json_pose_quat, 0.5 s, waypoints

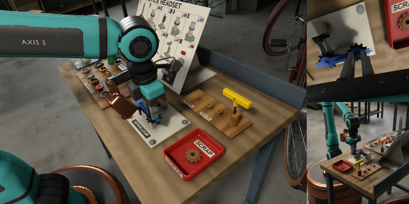R 476 17 881, 0 0 -100, 29 -96 0, 15. Camera 444 -429 1291, 7 77 -64, 96 -22 -15
{"arm": {"position": [0.476, 0.017, 0.881], "rotation": [0.001, -0.989, -0.145, -0.002], "gripper": 0.015}}

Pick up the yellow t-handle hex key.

{"arm": {"position": [0.523, 0.004, 0.922], "rotation": [0.001, -0.949, -0.314, -0.001], "gripper": 0.036}}
